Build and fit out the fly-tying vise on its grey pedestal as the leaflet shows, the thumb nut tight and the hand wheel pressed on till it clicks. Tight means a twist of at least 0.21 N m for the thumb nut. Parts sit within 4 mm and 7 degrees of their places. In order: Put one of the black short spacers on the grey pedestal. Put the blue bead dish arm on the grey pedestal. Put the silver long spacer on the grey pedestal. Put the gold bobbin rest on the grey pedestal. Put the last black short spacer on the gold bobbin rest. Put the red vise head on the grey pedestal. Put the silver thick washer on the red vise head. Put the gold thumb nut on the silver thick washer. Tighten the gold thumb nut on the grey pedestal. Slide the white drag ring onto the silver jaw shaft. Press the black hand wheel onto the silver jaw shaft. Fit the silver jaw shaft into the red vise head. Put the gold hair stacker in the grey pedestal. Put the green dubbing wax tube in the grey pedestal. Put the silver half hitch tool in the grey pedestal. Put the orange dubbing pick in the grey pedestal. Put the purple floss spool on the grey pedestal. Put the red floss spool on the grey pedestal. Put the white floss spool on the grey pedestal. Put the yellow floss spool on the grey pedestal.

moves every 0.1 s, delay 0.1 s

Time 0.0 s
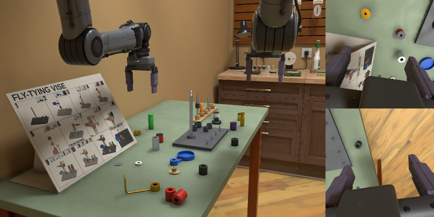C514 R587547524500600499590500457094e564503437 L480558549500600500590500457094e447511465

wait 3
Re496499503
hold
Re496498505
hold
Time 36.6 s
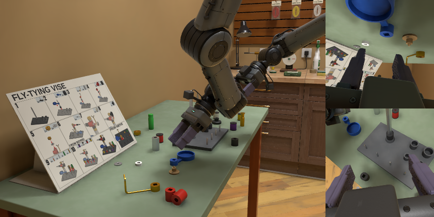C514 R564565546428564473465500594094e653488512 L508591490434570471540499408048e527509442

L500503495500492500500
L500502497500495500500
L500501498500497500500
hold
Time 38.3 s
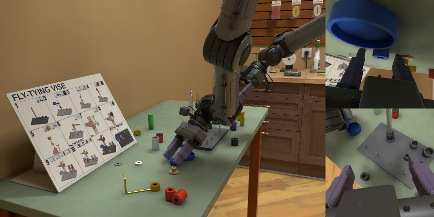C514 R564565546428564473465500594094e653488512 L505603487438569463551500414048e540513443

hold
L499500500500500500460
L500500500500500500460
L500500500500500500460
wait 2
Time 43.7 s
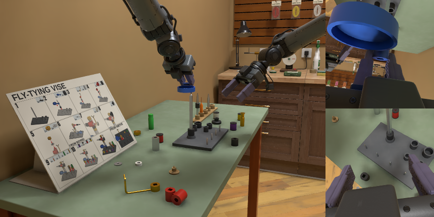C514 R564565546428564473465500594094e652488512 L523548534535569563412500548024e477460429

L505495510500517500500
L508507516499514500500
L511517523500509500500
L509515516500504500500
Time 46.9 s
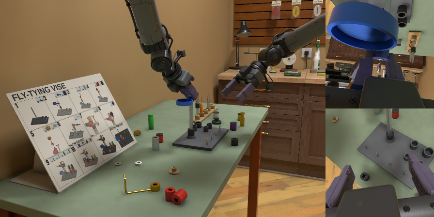C514 R564565546428564473465500594094e652488512 L528563544552569550431500572024e485466449

L500505500
L499506501
L499506501
L499505500
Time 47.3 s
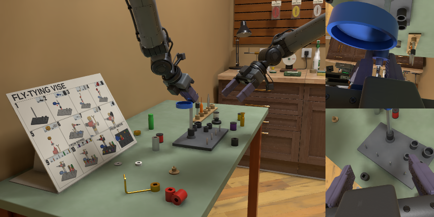C514 R564565546428564473465500594094e652488512 L528566544552569550431500572024e486468450

L500505500
L500505501
L500505501
L500505500
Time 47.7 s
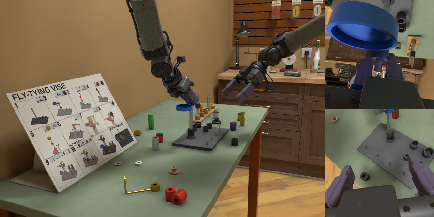C514 R564565546428564473465500594094e652488512 L528568544552569550431500572024e487469451

L500506501
L500506501
L500505501
L500505501
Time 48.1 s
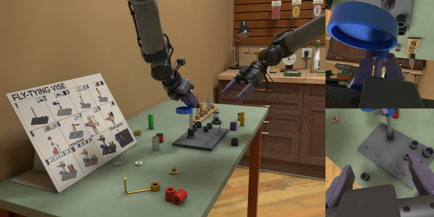C514 R564565546428564473465500594094e652488512 L528570544552569550431500572024e488471451

L500505501
L500505501
L500506500
L500506500
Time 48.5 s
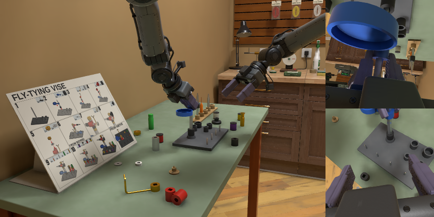C514 R564565546428564473465500594094e652488512 L528573544552569550431500572024e489472452

L501505500
L501505500
L500505501
L501505501
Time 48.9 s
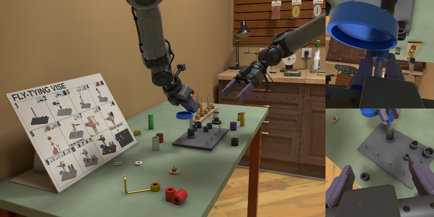C514 R564565546428564473465500594094e652488512 L528575544552569550431500572024e491474452

L501505500
L501506500
L500506501
L500505501e504506500
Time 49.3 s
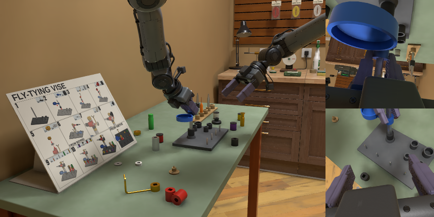C514 R564565546428564473465500594094e652488512 L528578544552569550431500572024e492476453

L500505501
L500506500500500500500
L501506501
L501506501
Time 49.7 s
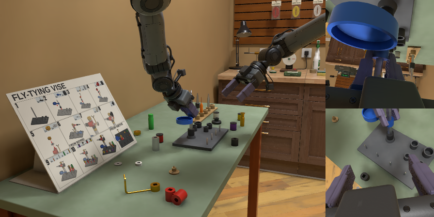C514 R564565546428564473465500594094e653488512 L528580544552569550431500572024e494478453

L501505501
L501505501
L501506501
L502506502
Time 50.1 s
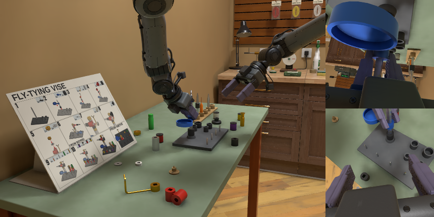C514 R564565546428564473465500594094e652488512 L528582544552569550431500572024e495479454

L501505502
L501505502
L501505502
L502505502
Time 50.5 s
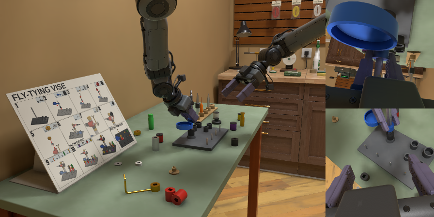C514 R564565546428564473465500594094e652488512 L528585544552569550431500572024e497481455

L502505502
L501505502
L501506502
L501506502
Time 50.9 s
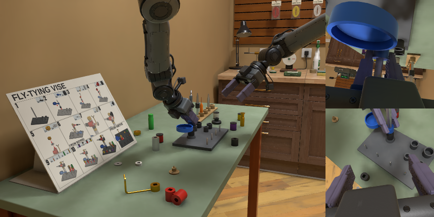C514 R564565546428564473465500594094e652488512 L528587544552569550431500572024e499482456

L501505502
L501505502
L501505502
L501505501
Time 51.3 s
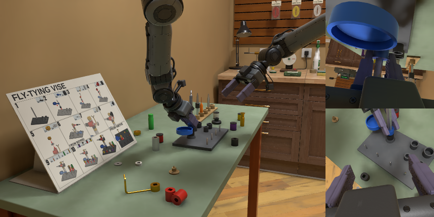C514 R564565546428564473465500594094e652488512 L528590544552569550431500572024e501484457

L501504501
L501503501e504506499
L500500500e500500500
L500500501
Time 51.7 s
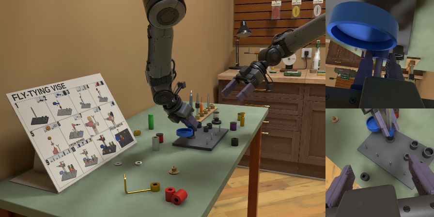C514 R564565546428564473465500594094e653488512 L528591544552569550431500572024e502486457

hold
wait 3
L500500501500500500524
hold
hold
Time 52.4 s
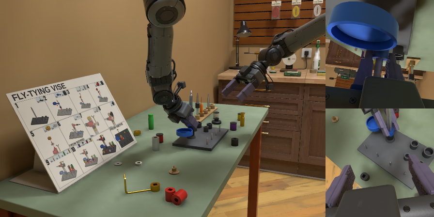C514 R564565546428564473465500594094e652488512 L528591544552569550431500572024e502485457

hold
hold
L500500500
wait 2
L495493494
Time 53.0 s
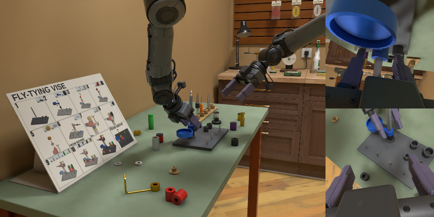C514 R564565546428564473465500594094e652488512 L528591544552569550431500572048e502485458

L489484488e480492481
L481478482500498500500
L478476479500495500500
L479485483500490500500
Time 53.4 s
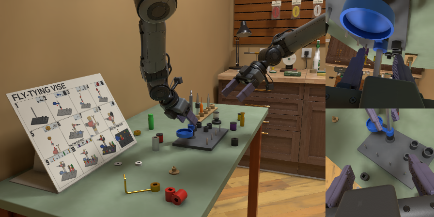C514 R564565546428564473465500594094e652488512 L523585540551569551430500571048e495481450

L482496489500486499500
L486502493500485499500
L485503494500484500500
L484503494500484500500
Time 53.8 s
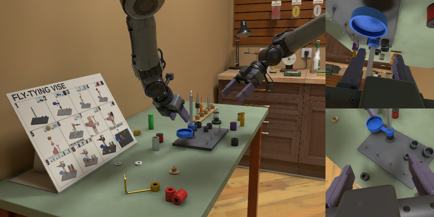C514 R564565546428564473465500594094e652488512 L515581534541569559418500557048e489480437

L484504493500484500500
L484503492501484500500
L485502491500484500500
L484502491500484500500
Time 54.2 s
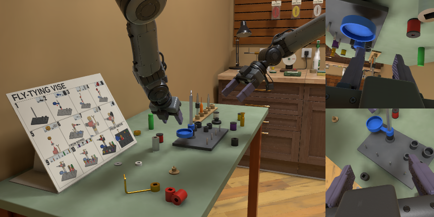C514 R564565546428564473465500594094e652488512 L508583531525569568406500535048e489484427

L484503493500485500500
L486503493500485500500
L486503493500484501500
L486503492500484501500
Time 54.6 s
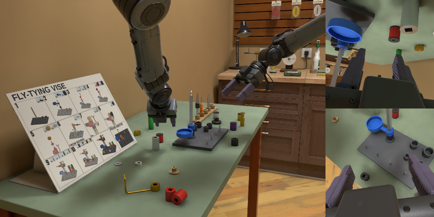C514 R564565546428564473465500594094e652488512 L501584527508569571401500512048e491487419

L486502492500484500500
L487501493500486500500
L489501494500489500500
L491501496500492500500
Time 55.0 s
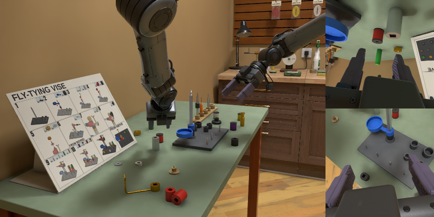C514 R564565546428564473465500594094e652488512 L495585523491570571401500488048e494490414

L494501497500494500500
L497502498
L499504500500499500500
L500504501
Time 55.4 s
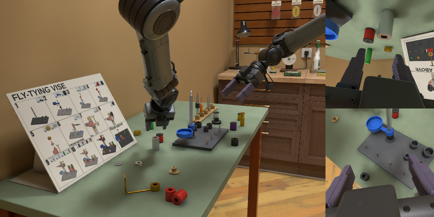C514 R564565546428564473465500594094e652488512 L492585522485570570402500479048e495491412

L500502500
hold
hold
hold
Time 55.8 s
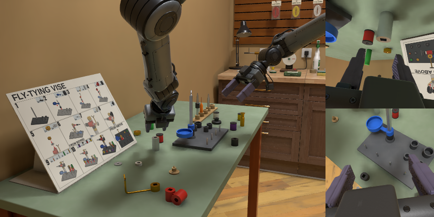C514 R564565546428564473465500594094e652488512 L492586522485570570402500479048e496492413

L500506501
L499512502
L500519503501500500500
L499524503
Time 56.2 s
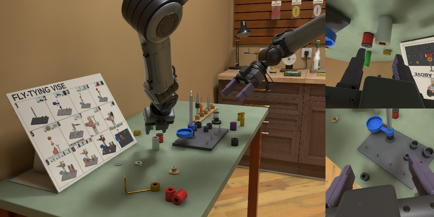C514 R564565546428564473465500594094e652488512 L492589522485570570402500479048e497493414

L499520503
L499512503500499501500
L499507501
L500505499
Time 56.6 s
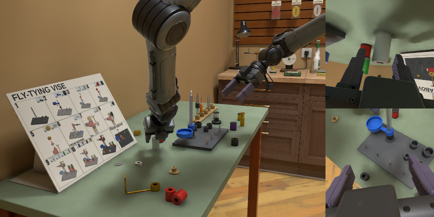C514 R564565546428565473465500594094e652488512 L491597524484569571402500478048e501497419

L500503500
hold
L500501500
hold
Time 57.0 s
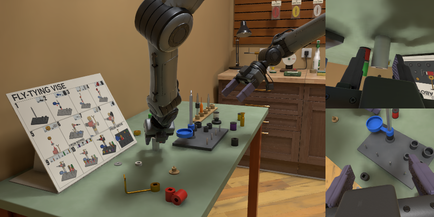C514 R564565546428564473465500594094e652488512 L491599524484569571402499478048e502498420

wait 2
L500500500500500500460
L500500500500500500460
L500500500500500500460
L500500500500500500460
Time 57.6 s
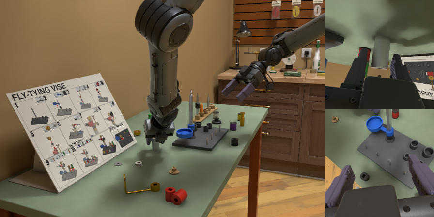C514 R564565546428564473465500594094e652488512 L491599524484569570402499478034e502498420

hold
hold
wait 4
L499492500
L499483500
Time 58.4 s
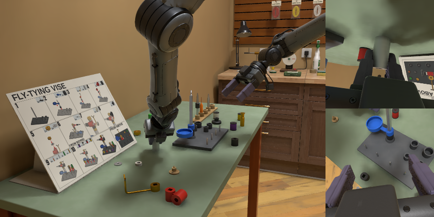C514 R564565546428564473465500594094e652488512 L492599524484569570402499478024e502498420

L500472500
L502464501500501500500
L503461502500503500500
L504462503500505500500
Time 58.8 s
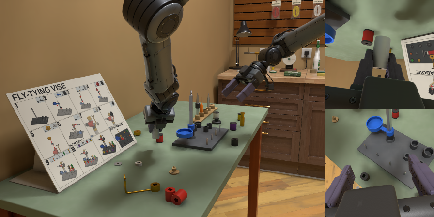C514 R564565546428564473465500594094e652488512 L492585524484569571402499479024e497493415

L507466504500508499500
L511470506500511499500
L514475508500513500500
L515480509500513500500
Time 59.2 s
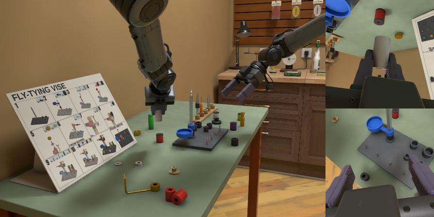C514 R564565546428564473465500594094e652488512 L496571526494569572400500492024e490485411

L517482509500513500500
L518482509500514500500
L517483509500514499500
L515484508500513499500e490485513
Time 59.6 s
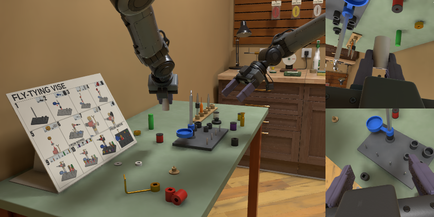C514 R564565546428564473465500594094e652488512 L503563530509569572401499513024e486479414

L514482508500513500500
L514481507500513500500
L515482508500513500500
L515482509500514500500
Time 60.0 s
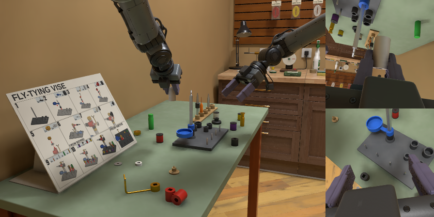C514 R564565546428564473465500594094e653488512 L509555533523569568405500532024e482472419

L514481509500514500500
L513482508500513500500
L517484508500513500500
L520488510500512500500
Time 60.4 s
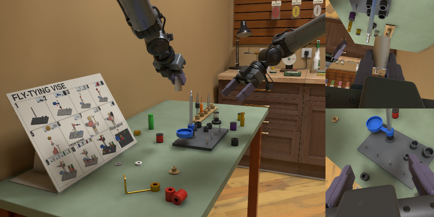C514 R564565546428564473465500594094e653488512 L516547537537569562414499551024e479466426

L521497513500508499500
L520505514
L517507511
L511505508
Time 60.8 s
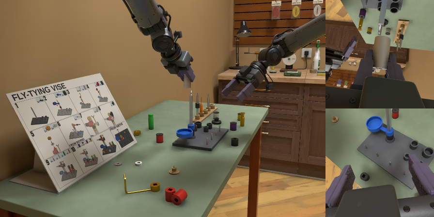C514 R564565546428565473465500594094e652488512 L525546543543569558420500559024e480465435

L505504504
L502503501
L500502499
L500502499
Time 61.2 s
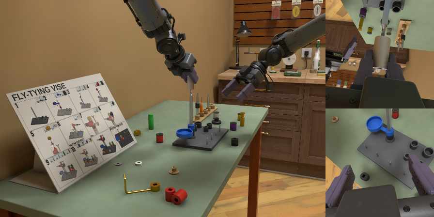C514 R564565546428564473465500594094e652488512 L527548544543569559419500559024e482467437

L500501500
hold
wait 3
L501501500500501501500
L501502501
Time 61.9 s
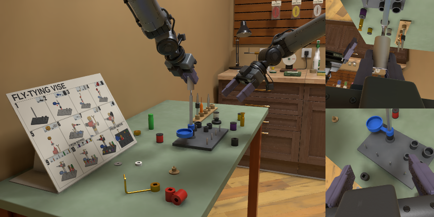C514 R564565546428564473465500594094e653488512 L527548544543569559419500559024e482468437

L500503501
L500504500
L501505500
L501505500
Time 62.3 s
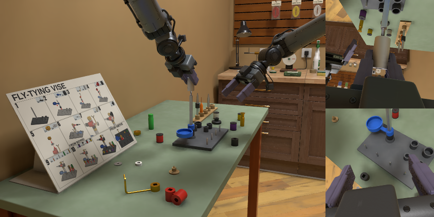C514 R564565546428564473465500594094e653488512 L527550545543569558420499560024e482468438

L500505500
L500505499
L500505500
L500505500
